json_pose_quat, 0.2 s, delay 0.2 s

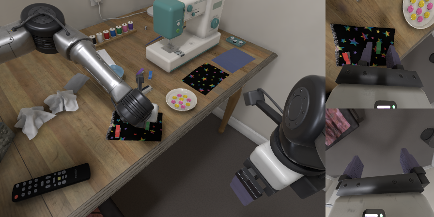R 507 -353 269, 5 3 -100, 95 -30 4, 94. L 548 22 70, 44 34 -83, 62 -79 0, 38. Base. Camera 284 -330 590, 47 48 -74, 73 -69 2
{"right": {"position": [0.507, -0.353, 0.269], "rotation": [0.005, 0.805, 0.592, 0.031], "gripper": 0.094}, "left": {"position": [0.548, 0.022, 0.070], "rotation": [0.094, -0.904, -0.312, -0.277], "gripper": 0.038}, "base": [0.000, 0.000, 0.000]}

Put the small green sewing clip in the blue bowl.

{"left": {"position": [0.550, 0.023, 0.067], "rotation": [0.095, -0.904, -0.312, -0.278]}}
